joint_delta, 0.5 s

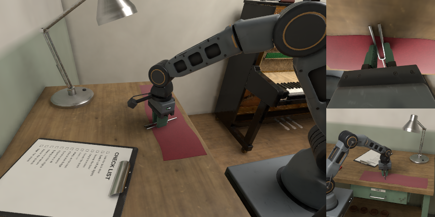R joints -50 31 94 0 55 -56, 374 376 15, 0 0 -100, 96 28 0, 21. Torso joints 405. Camera -117 518 412, 80 -24 -55, -25 -97 6

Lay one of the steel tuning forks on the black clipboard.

R500494497500509500494
